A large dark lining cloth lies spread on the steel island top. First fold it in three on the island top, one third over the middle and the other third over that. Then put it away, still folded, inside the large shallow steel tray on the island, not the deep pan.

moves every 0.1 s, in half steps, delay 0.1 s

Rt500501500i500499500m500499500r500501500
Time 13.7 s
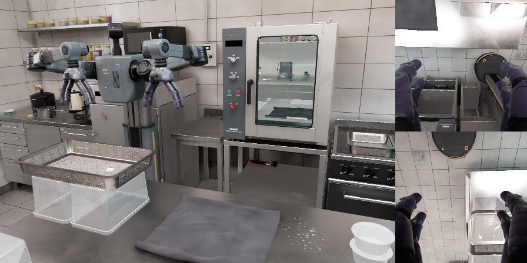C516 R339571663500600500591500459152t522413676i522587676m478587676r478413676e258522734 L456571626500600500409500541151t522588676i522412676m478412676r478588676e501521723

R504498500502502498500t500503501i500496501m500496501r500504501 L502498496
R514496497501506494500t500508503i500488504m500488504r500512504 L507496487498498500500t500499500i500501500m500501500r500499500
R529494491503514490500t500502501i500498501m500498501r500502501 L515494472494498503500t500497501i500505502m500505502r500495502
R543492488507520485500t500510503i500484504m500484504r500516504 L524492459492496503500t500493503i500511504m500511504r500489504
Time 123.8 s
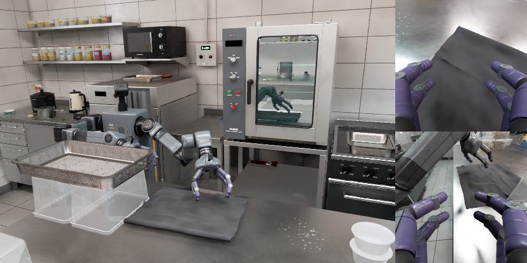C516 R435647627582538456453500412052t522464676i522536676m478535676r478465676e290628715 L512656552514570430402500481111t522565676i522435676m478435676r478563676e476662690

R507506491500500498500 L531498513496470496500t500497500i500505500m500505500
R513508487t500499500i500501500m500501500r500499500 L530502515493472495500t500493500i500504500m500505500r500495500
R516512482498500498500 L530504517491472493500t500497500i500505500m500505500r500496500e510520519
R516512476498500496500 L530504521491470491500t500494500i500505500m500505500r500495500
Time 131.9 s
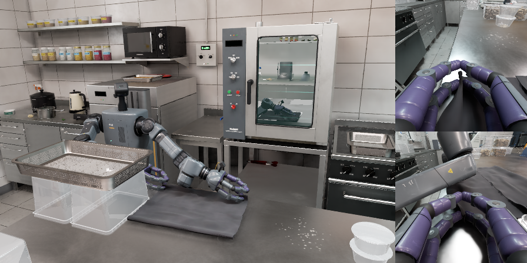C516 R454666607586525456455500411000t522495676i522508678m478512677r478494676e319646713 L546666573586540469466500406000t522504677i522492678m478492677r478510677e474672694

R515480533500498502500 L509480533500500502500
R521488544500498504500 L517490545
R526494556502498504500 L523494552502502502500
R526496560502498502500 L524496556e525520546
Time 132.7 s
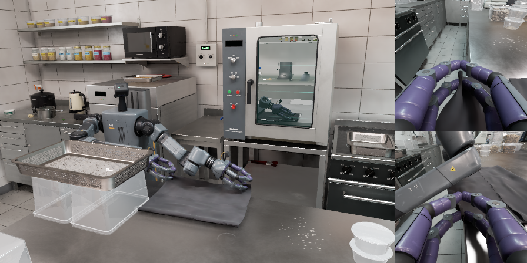C516 R462662626586530459457500410000t522495676i522508678m478512677r478494676e314641712 L553661591585541467464500407000t522504677i522492678m478492677r478510677e482680709

R526496558502496502500 L524498556e502524534
R526496558502496504500 L524496556502500500500e499522532
R526498558 L524498556502500502500e499522532
R526498556500496502500 L524498554
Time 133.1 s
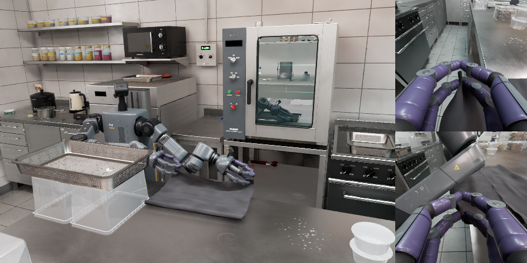C516 R468661639586533461459500409000t522495676i522508678m478512677r478494676e314646713 L558661604584543466463500407000t522504677i522492678m478492677r478510677e482685717

R521496550500496502500 L521498546
R516496539502498502500 L516498535500500500500
R510498523 L508498521
R505500510 L503498510
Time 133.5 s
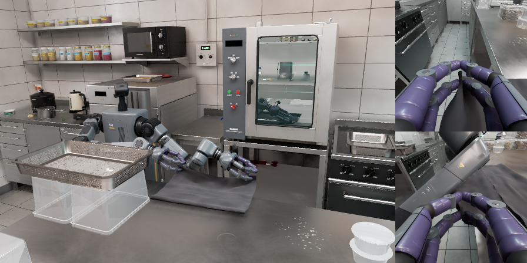C516 R473661650586534463460500408000t522495676i522508678m478512677r478494676e316650713 L563661614583543466462500407000t522504677i522492678m478492677r478510677e481690722

hold
hold
hold
hold
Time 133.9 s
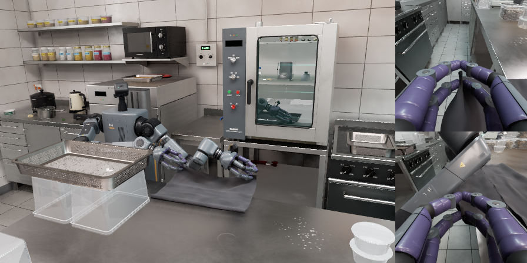C516 R474661651586534463461500408000t522495676i522508678m478512677r478494676e316650713 L563661615584543466463500407000t522504677i522492678m478492677r478510677e481690723

hold
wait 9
R495488492 L497488492
R490474481e495470494 L492476483502502502500e510478485
R482456464500502498500e493454493 L485456469e517464472
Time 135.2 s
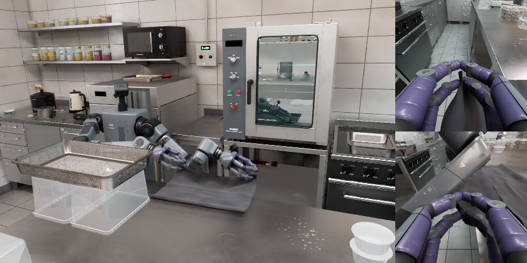C516 R473659650586534463460500408000t522495676i522508678m478512676r478494676e316650713 L563659613583544466462500407000t522504677i522492678m478492677r478510677e481690722

R475444452498502498500 L482442458500502502500e518454460
R470444439498504498500 L476442444500504502500e517444454
R467450429498504496500 L471448433500504502500e515438452
R464462423498506496500 L468460423500504502500e511436453
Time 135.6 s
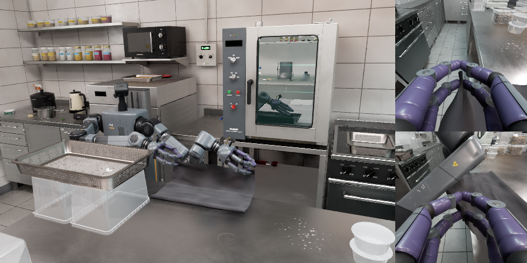C516 R468648638586533461458500409000t522495676i522508678m478512677r478494676e314639712 L558648603582545465461500408000t522504677i522492678m478492677r478510677e485680714

R459472418500508496500 L465472417500506502500e507436455
R457490418498508496500 L463490415500506502500e504440459
R458506420498510496500 L464506419500506502500
R460526424498510496500 L466524423
